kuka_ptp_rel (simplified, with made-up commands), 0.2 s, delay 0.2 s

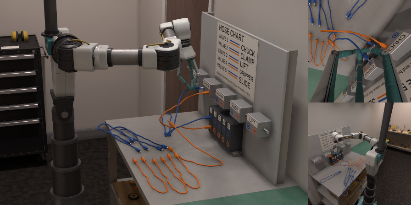R joints 92 29 -86 105 82 -98 76, 602 -70 265, 16 -10 -98, 99 -1 16, 3, tips 0 -6 199, 11 6 197, -5 3 198. Torso joints 457. Base. Camera -233 -2191 1025, 28 90 -34, 96 -29 1

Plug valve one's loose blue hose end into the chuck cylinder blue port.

PTP_REL {A1 -1.40, A2 -3.14, A3 -0.84, A4 -2.72, A5 -2.09, A6 2.60, A7 -7.14}
GRIP(0.0)
